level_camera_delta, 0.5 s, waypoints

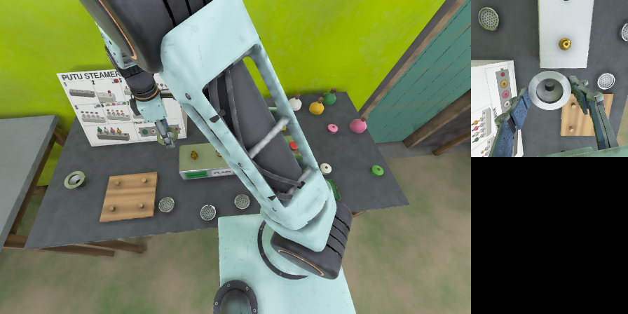R -234 537 397, -1 100 1, 37 1 -93, 70. Base. Head -4 60. Camera 1530, 0 87 50, 100 0 0

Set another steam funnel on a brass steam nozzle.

R637503489499500499496
